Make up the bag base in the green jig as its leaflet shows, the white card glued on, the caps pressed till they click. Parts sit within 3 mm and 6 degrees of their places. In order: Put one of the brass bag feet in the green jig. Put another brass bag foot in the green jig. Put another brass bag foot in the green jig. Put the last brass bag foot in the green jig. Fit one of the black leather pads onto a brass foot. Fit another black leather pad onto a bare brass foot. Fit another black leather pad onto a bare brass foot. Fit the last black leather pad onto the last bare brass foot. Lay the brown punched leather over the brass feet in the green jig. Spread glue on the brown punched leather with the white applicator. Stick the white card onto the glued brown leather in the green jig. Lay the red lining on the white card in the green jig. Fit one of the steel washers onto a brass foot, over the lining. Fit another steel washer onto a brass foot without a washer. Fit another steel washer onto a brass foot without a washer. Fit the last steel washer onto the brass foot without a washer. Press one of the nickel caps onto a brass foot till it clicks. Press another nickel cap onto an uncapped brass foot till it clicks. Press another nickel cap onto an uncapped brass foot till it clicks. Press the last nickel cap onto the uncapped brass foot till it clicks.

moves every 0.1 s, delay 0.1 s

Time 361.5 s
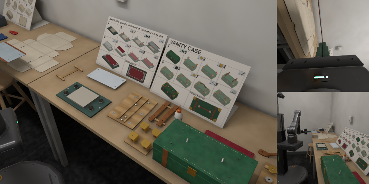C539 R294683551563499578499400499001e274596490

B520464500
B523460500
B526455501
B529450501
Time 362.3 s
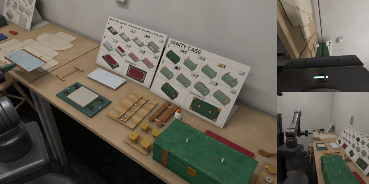C539 R333683526563499578499400499001e310596467

B535438500
B536437501
B536437501
B535438500
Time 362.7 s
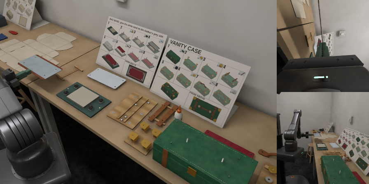C539 R359683509563499578499400499001e336596451

B534440500
B533442500
B532444500
B530447500
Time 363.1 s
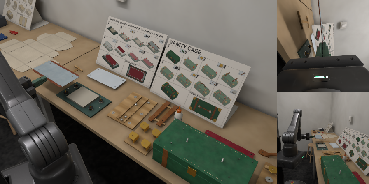C539 R384683494563499578499400499001e362596435

B528451501
B525456501
B523461500
B520466500
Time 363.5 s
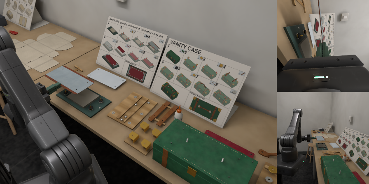C539 R404683481563499578499400499001e383596421

B516472500
B512478500
B509484500
B506490500
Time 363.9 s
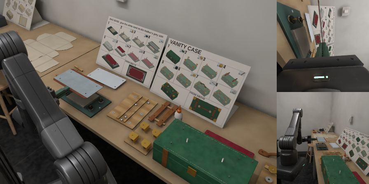C539 R415683474563499578499400499001e395596414

hold
hold
hold
R501499499
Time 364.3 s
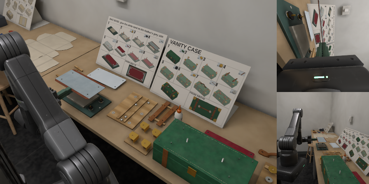C539 R417683473563499578499400499001e398596412

hold
hold
R502507501
R502516503
R502527504
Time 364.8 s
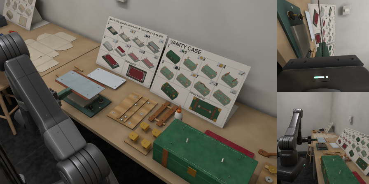C539 R417685474563499578499400499001e397597413

R502534503
R502532501
R502524500
R501512499
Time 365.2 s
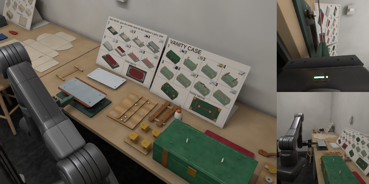C539 R417698475563499578499400499001e393609419

hold
hold
hold
R501500500
R501501500
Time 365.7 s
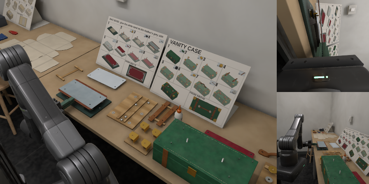C539 R417700475563499578499400499001e392612420

R501503500
R501504500
R501505500
R502505499
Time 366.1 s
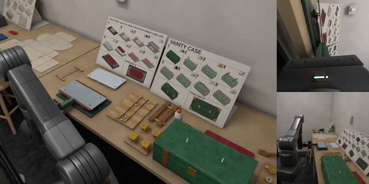C539 R417702475563499578499400499001e392613420

R502505499
R501505500
R501505500
R501504500
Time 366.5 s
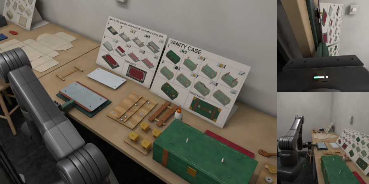C539 R417704475563499578499400499001e391615421

hold
hold
R501500499500500500514
R501500499500500500507
hold
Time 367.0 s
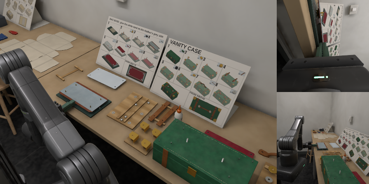C539 R417705475563499578499400499001e391616422

hold
hold
R501504500
R500500499
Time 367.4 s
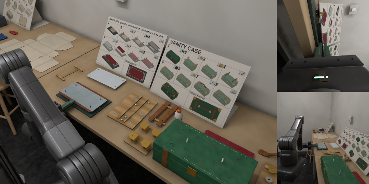C539 R417705475563498578499400499005e391616422

R496499494
R492496489
R492485488
R495474492
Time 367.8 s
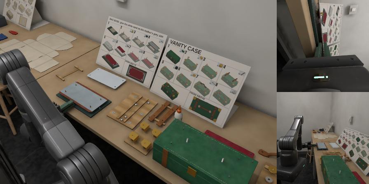C539 R415704473563499578499400499006e389616419

R498471496
R501476499
R502486500
hold
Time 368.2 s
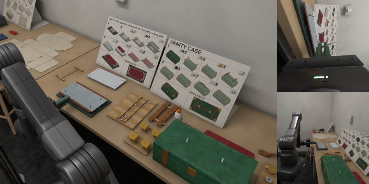C539 R414694470563499578499400499006e390606414

hold
hold
R505491499503502504540
R510484499507505508540
R519485498513508514540
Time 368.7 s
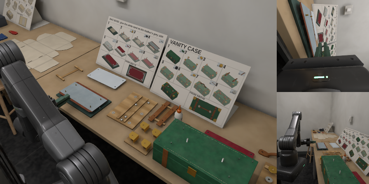C539 R414691470563499577501400497006e391603413

R527490498519511520540
R531492497523514523540
R531493496525515522520
R531492496527514521500
